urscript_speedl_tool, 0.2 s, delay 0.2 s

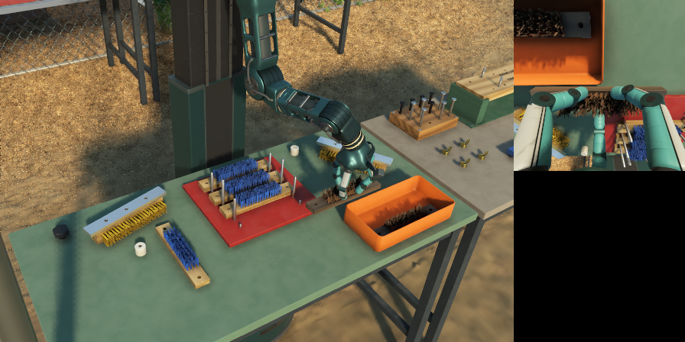R 286 932 1147, -2 100 2, -100 -2 -3, 45, tips 0 -29 151, 25 14 151, -31 18 152. Base. Camera 1044, 2 61 79, 100 -4 0

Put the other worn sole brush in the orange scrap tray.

speedl(in_tool([-0.008, -0.213, -0.010, -0.01, -0.02, 0.00]), a=5)
rq_move(202)
set_thumb([0.000, 0.000, 0.000])
set_index([0.000, 0.000, 0.000])
set_middle([0.000, 0.000, 0.000])
set_base([0.000, 0.000, 0.00])
